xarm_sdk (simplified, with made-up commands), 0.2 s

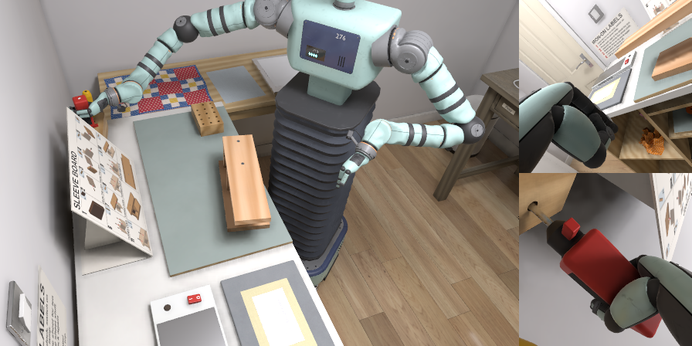R 563 -671 1042, 52 -85 -5, 85 52 6, 6, tips 16 33 99, 18 54 102, 4 49 101. L 332 202 977, 34 -13 -93, -93 7 -35, 0, tips 18 -37 68, 14 -41 105, 5 -37 62. Base. Camera 1216 393 1867, -63 -33 -70, -51 86 5
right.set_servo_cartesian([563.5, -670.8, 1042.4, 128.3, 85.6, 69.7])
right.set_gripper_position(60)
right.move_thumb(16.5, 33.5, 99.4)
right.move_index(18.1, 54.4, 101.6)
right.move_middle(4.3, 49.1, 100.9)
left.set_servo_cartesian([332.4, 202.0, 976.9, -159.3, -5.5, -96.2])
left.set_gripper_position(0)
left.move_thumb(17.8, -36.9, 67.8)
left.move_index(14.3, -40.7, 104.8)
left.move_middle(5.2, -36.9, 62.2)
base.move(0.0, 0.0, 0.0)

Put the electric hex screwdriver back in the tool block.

right.set_servo_cartesian([563.6, -670.6, 1042.3, 130.2, 85.5, 71.6])
right.set_gripper_position(0)
right.move_thumb(16.4, 32.4, 99.5)
right.move_index(18.1, 55.6, 101.7)
right.move_middle(4.3, 50.1, 100.9)
left.set_servo_cartesian([332.2, 202.2, 976.9, -159.3, -5.6, -96.2])
left.move_thumb(17.7, -37.0, 67.8)
left.move_index(14.2, -40.6, 105.0)
left.move_middle(5.2, -36.9, 62.1)
base.move(0.2, 0.1, 0.0)
